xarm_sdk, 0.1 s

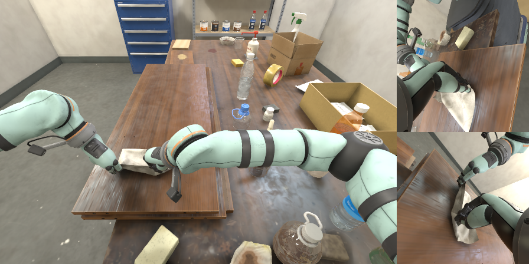R 499 97 79, 23 0 -97, 45 89 11, 0, tips 11 42 101, 18 36 102, 4 47 107. L 498 223 78, 23 1 -97, 50 86 12, 0, tips 12 -35 106, 18 -40 105, 6 -41 106. Camera 219 0 482, 73 -2 -69, -2 -100 1
right.set_servo_cartesian([499.1, 97.5, 78.7, 173.8, 11.5, 152.1])
right.set_gripper_position(0)
right.move_thumb(10.8, 41.6, 101.4)
right.move_index(18.5, 35.9, 102.1)
right.move_middle(4.3, 47.0, 107.4)
left.set_servo_cartesian([498.3, 223.4, 78.2, 172.7, 11.1, 148.1])
left.set_gripper_position(0)
left.move_thumb(12.0, -35.3, 105.6)
left.move_index(18.1, -40.2, 104.9)
left.move_middle(6.2, -40.5, 106.5)

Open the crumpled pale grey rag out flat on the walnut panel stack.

right.set_servo_cartesian([487.2, 97.5, 73.2, 173.6, 11.9, 151.6])
right.move_thumb(14.5, 52.2, 95.9)
right.move_index(16.3, 32.4, 100.4)
right.move_middle(4.4, 36.5, 101.4)
left.set_servo_cartesian([486.3, 223.4, 72.5, 172.1, 11.2, 144.5])
left.move_thumb(15.1, -61.0, 95.2)
left.move_index(15.9, -26.3, 98.5)
left.move_middle(3.9, -30.4, 101.0)
